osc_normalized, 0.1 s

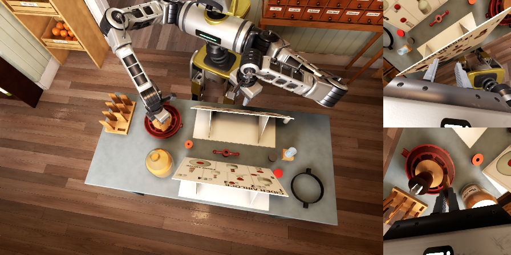R 460 -53 1022, 0 1 -100, 27 96 1, 8. L 279 235 1182, 0 1 -100, -38 -93 -1, 40. Base. Camera 716 323 1922, -30 -24 -92, -50 86 -7

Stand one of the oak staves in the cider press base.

[-0.030, 0.013, -0.012, 0.000, -0.003, -0.054, 1.00, 0.000, 0.000, 0.000, 0.000, 0.000, 0.000, 0.28, 0.000, 0.000, 0.000]
